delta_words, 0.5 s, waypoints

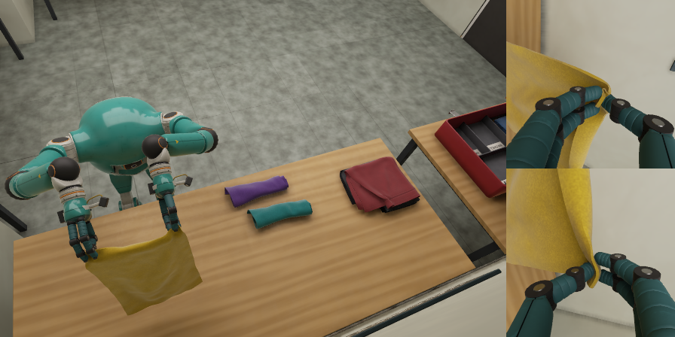R -350 849 274, 40 38 -84, 3 -92 -40, 0, tips 0 -3 142, 12 12 147, -12 14 145. L -150 849 357, 30 38 -88, 26 -92 -30, 0, tips 0 20 144, 12 5 143, -12 4 144. Base. Camera 2130, 7 83 55, 100 -8 0

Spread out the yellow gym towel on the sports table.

R left 31 up 11 away 74 tipaway 2 tipleft 1t500521486i500476488m500480491 L left 30 up 11 away 74 tipaway 2 cw 1 tipleft 1t500475488i500514491m500518489 B500500500
